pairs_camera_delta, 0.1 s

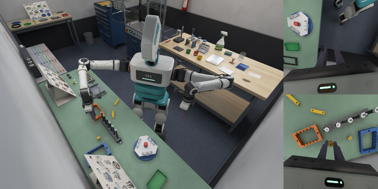R -377 171 1157, 0 70 71, 19 70 -69, 24. L 279 147 1013, 0 71 71, 52 -61 61, 28. Base. Camera 1935, 0 -70 -71

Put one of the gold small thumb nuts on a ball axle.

R: position x=+0 y=+0 z=+0 rotation rx=-0.2 ry=+0.0 rz=+0.0 grip=-24 | L: position x=+0 y=+0 z=+0 rotation rx=+0.0 ry=+0.1 rz=+0.0 | base forward=+8 left=+0 turn_left=+6.7
